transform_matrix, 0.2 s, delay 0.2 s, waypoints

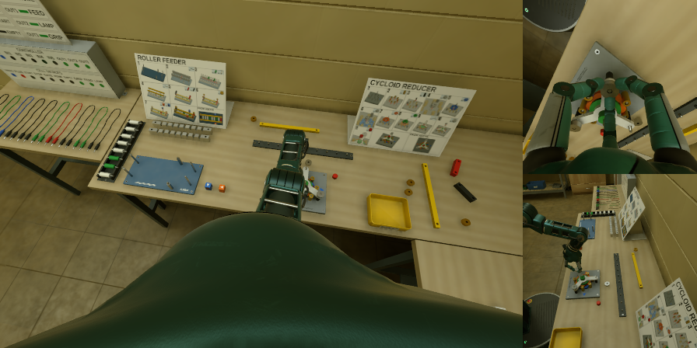R 468 -141 72, 1 0 -100, 99 -11 1, 21, tips 0 -19 152, 15 9 151, -18 10 151. Base. Camera 94 -5 902, 48 -4 -88, -8 -100 0
matrix: 0.112 0.994 0.006 0.468 0.994 -0.112 -0.003 -0.141 -0.003 0.006 -1.000 0.072; gripper: 0.021; thumb: 0.000 -0.019 0.152; index: 0.015 0.009 0.151; middle: -0.018 0.010 0.151
base: 0.000 0.000 0.000

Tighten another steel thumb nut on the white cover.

matrix: 0.827 0.563 0.000 0.469 0.563 -0.827 -0.001 -0.143 -0.001 0.001 -1.000 0.073; gripper: 0.007; thumb: 0.000 0.010 0.135; index: -0.019 -0.009 0.124; middle: 0.017 -0.009 0.125
base: 0.000 0.000 -0.001
